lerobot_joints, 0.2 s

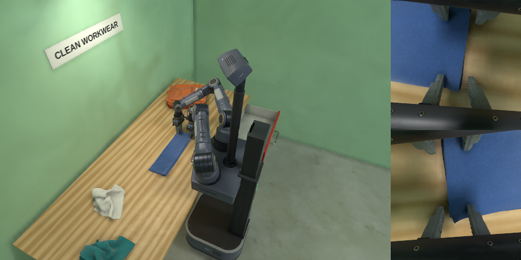R joints 49 68 52 93 -75 64 -146, 474 -262 818, -7 14 -99, 0 99 14, 39. L joints -64 92 -17 53 -1 58 61, 371 -263 818, 7 14 -99, 1 -99 -14, 39. Torso joints 581. Base. Camera -270 1014 2184, 31 -66 -68, -91 -42 -1
{"right_j1.pos": 49.0, "right_j2.pos": 67.9, "right_j3.pos": 52.5, "right_j4.pos": 93.3, "right_j5.pos": -74.5, "right_j6.pos": 63.9, "right_j7.pos": -146.0, "right_grip.pos": 35, "left_j1.pos": -63.8, "left_j2.pos": 91.7, "left_j3.pos": -16.6, "left_j4.pos": 53.3, "left_j5.pos": -0.5, "left_j6.pos": 57.8, "left_j7.pos": 60.9, "left_grip.pos": 35, "t1.pos": 580.7, "forward.pos": 0.0, "left.pos": 0.0, "turn_left.pos": 0.0}

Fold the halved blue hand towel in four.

{"right_j1.pos": 49.0, "right_j2.pos": 68.3, "right_j3.pos": 52.1, "right_j4.pos": 93.1, "right_j5.pos": -74.9, "right_j6.pos": 63.5, "right_j7.pos": -146.0, "right_grip.pos": 35, "left_j1.pos": -63.6, "left_j2.pos": 92.2, "left_j3.pos": -16.6, "left_j4.pos": 53.0, "left_j5.pos": -0.5, "left_j6.pos": 57.5, "left_j7.pos": 60.9, "left_grip.pos": 35, "t1.pos": 580.7, "forward.pos": 0.2, "left.pos": 0.0, "turn_left.pos": 0.0}
